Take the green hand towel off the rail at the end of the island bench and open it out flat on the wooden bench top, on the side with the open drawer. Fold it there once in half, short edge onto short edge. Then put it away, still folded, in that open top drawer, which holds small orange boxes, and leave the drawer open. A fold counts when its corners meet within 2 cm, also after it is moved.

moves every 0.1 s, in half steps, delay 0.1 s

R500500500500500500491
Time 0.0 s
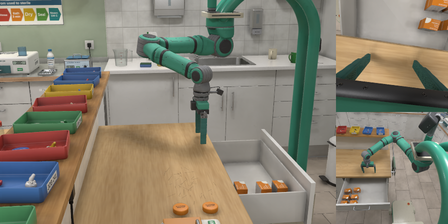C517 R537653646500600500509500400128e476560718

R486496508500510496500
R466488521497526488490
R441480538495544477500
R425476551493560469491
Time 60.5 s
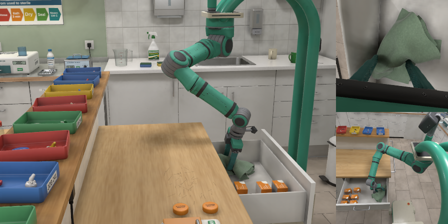C517 R573700684487592537507538408084e508578684

R493510504510502496500
R495510503506502499500
R499510503
R499508503
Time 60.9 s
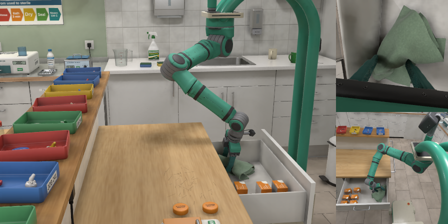C517 R572702684489590542507542410084e508581685

hold
hold
R499504494
R499506484
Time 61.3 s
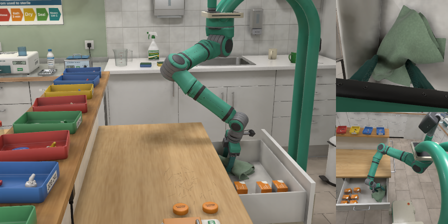C517 R572702684489591541507542409083e508581685

R498506471e514502492
R498506459e515502491
R498508452500500500500e517506490
R500508451e517508490
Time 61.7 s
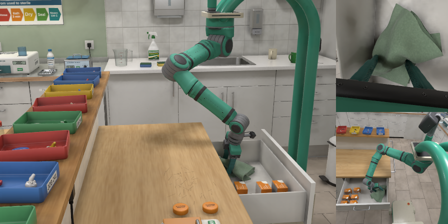C517 R572702677490590542507542410083e510581684

R501508448499500498500e519508488
R500508446497500499500
R501508445
R503508444497500502500
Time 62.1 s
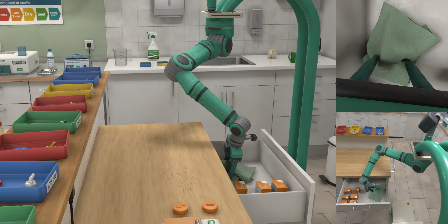C517 R572702666490591540507541409083e514582681

R503510444496500500500
R503510444493500500500
R506512445491500501500
R506514445487500501500
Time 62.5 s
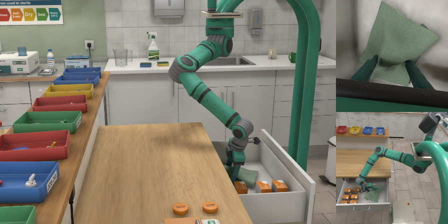C517 R574703654491593536507537407082e518583679

R507514446484500501500
R506516449483500499500
R505514459487500498500
R504512472493500500500
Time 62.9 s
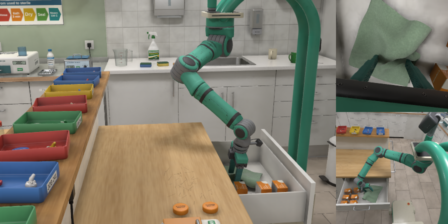C517 R575704644492596526508526404083e519582678

R503510486496500500500
hold
R500508500
hold
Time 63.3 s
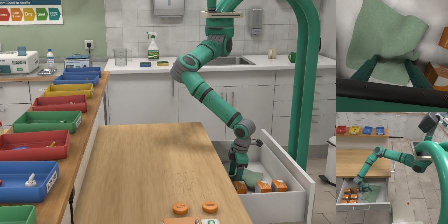C517 R575705642492597523508523403083e520582678

hold
R500498500
R501486502503500501497
R509470506503502498500
R520456514504504491472
R540454527505506481500
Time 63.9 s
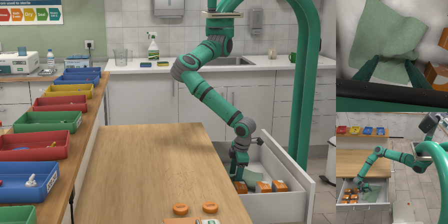C517 R577700643493597524507525403066e518579679

R561462542507508472478
R574474551509508469500
R576488554509508469486
R577504556508508471500
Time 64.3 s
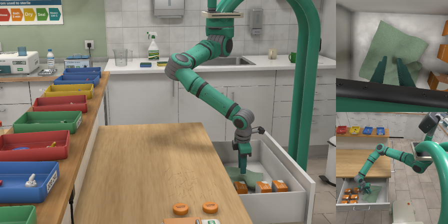C517 R590693652513595529507528404017e510582684

R573518558509508473491
R570526556509508476500
R559530550508508479500
R541536536505506485500
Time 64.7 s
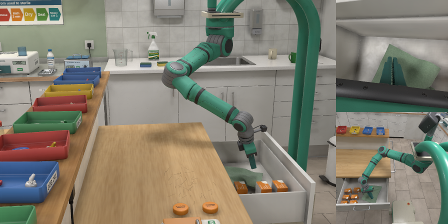C517 R605697664532589533507533406004e508594689

R523540521504504491500
R513536510
R506528506502500499500
R502518503
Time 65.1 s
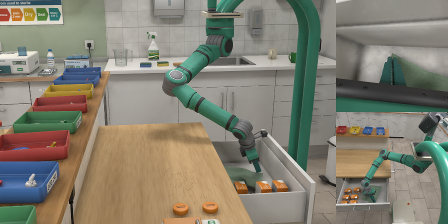C517 R609705669538586535507535406004e509602690

R498512501
hold
hold
R500506512
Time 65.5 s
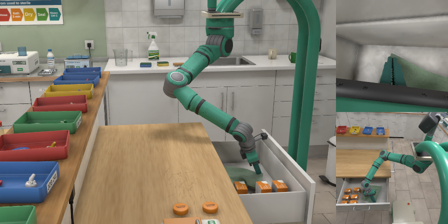C517 R609706669538586535507535407003e509602690

R502506522503500501500
R502504538506500499500
R503504550508500498500
R504504556509500499500e490504511
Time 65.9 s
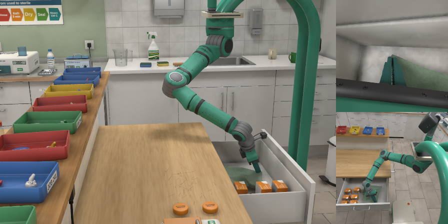C517 R610706675539584537507537408004e507603692

R503502559509500499500e491502508
R501504558510500501500
R499504559512500500500
R499502559512500500500
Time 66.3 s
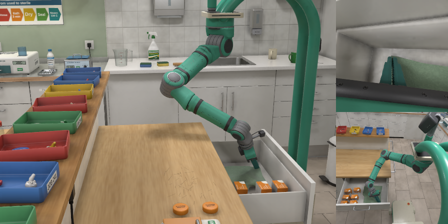C517 R610706686539582542507543410004e505603694

R500504557510500501500
R499504545508500502500
R498504532
R499504517
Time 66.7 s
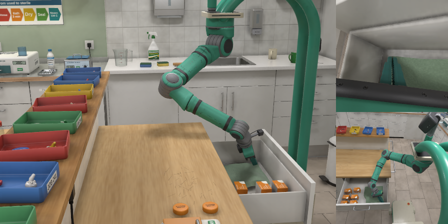C517 R610706695539580546506548412004e503604696

hold
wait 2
R498494501
R498482497498498501500
R499472484494498499500
